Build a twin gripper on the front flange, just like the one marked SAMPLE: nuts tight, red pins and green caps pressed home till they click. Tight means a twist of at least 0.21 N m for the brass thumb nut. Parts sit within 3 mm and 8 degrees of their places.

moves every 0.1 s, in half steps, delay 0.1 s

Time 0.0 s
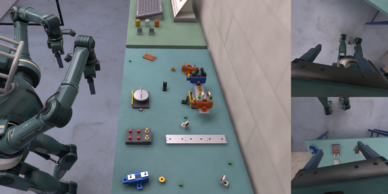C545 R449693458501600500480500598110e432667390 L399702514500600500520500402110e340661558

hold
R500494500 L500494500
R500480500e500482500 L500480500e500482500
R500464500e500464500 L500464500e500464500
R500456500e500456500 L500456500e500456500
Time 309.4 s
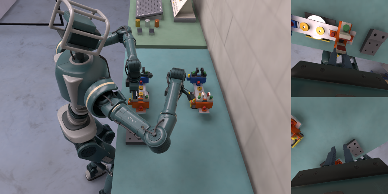C545 R543727452500600500456500410024e522694383 L495747492500600501503501400015e478691565

L498502500
hold
hold
L498502500
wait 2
L500500500500500500514
L500500500500500500509
hold
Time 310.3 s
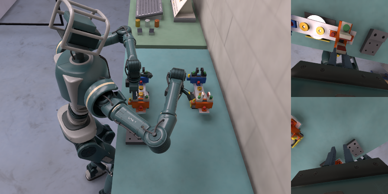C545 R543727452500600500456500410024e522694383 L495747492500600501503501400020e478692565

L500500500
hold
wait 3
L500492500
L500482500
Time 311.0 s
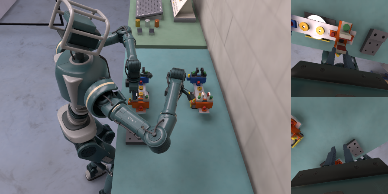C545 R543727452500600500456500410024e522694383 L495747492500600501503501400024e478692565

L500478500
L500480500
L502488500
hold
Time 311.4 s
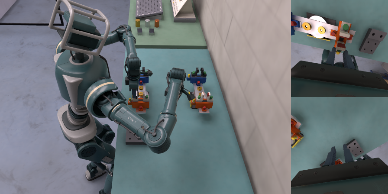C545 R543727452500600500456500410024e522694383 L495743492500600500503500400024e478689565

hold
hold
L498500500498500500476
hold
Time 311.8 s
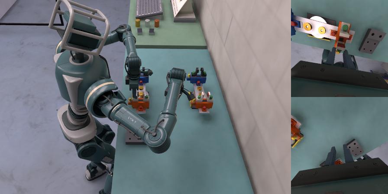C545 R543727452500600500456500410024e522694383 L495742492500600500503500400023e478689565

L500500500500500500500
hold
hold
hold
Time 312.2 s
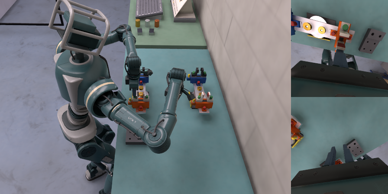C545 R543727452500600500456500410024e522694383 L495742492500600500503500400000e478689565

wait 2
L500506500
L500512500
L500516500
L500516502
L500520502
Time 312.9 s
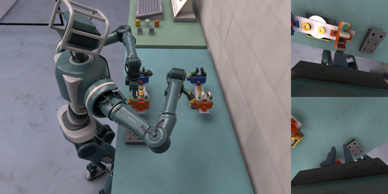C545 R543727452500600500456500410024e522693383 L495744492500600500503500400000e478690565

L500524502
hold
L502526502
hold
hold
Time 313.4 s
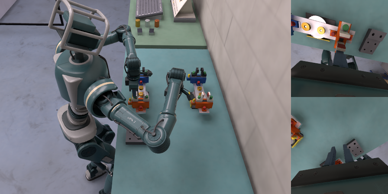C545 R543727452501600500456500410024e522693383 L495744492501600499503499400000e478690565

L502530502
L502536502
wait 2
L502530502
L502524502
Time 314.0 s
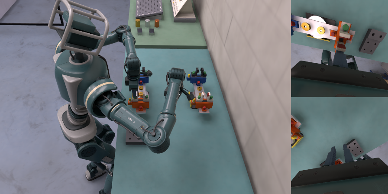C545 R543727452501600500456500410024e522693383 L495744492501600499503499400000e478690565

L502518502
L502510502
L500504502
L500498502
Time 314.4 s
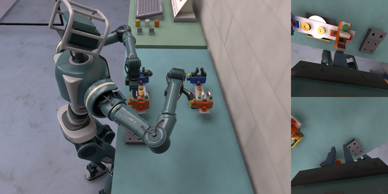C545 R543727452500600500456500410024e522694383 L495744492500600500503500400000e478690565

hold
L500498500
hold
hold
L502500500500500500526
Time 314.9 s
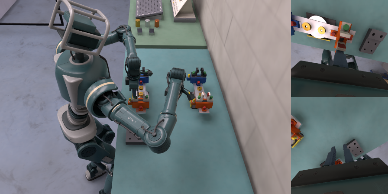C545 R543727452500600500456500410024e522694383 L495744492500600500503500400000e478690565

hold
hold
hold
hold
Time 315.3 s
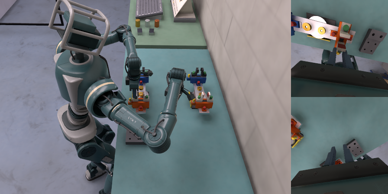C545 R543727452500600500456500410024e522693383 L496744492500600500503500400024e478690565

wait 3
L500506500
L500514500
L500516500
L498514500
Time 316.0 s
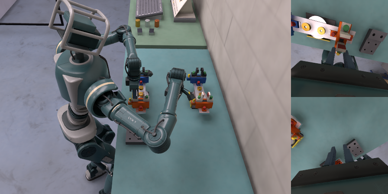C545 R543727452500600500456500410024e522693383 L496745492500600500503500400026e478691565

hold
L500502500
hold
hold
L500500500500500500474
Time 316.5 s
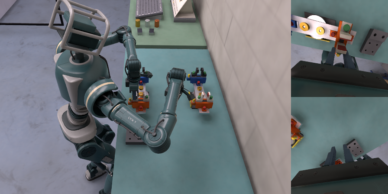C545 R543727452500600500456500410024e522694383 L495747492500600500503500400026e478692565

hold
hold
hold
hold
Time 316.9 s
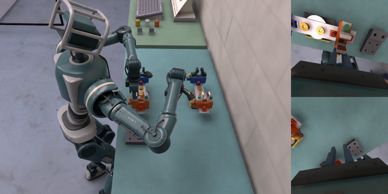C545 R543727452500600500456500410024e522694383 L495747492500600500503500400015e478692565

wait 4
L502498500
hold
L500498500
hold
hold
L500500500
L500502500
hold
hold
L500502500500500500514
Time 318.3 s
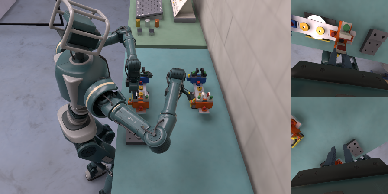C545 R543727452500600500456500410024e522693383 L495747492500600500503500400015e478692565

L500502500500500500509
hold
hold
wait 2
R500500500500500500540 L500486500500500500540
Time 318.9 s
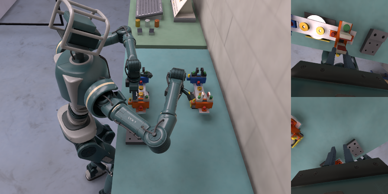C545 R543727452500600500456500410024e522694383 L495747492500600500503500400024e478692565

R500500500500500500540 L500468502500500500540
R500500500500500500540 L498446504500500500540
R500500500500500500540 L494432510500500500540
R500500500500500500540 L480438538502500500540
